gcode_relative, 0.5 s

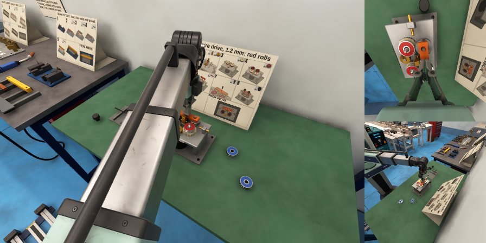R 726 220 140, 0 0 -100, 100 -7 0, 0. Base. Camera 343 -3 546, 58 37 -72, 52 -85 -2

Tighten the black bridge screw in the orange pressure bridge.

G91 G1 X-0.3 Y0.4 Z4.0 A-0.1 B-0.2 C-45.3 S0.2
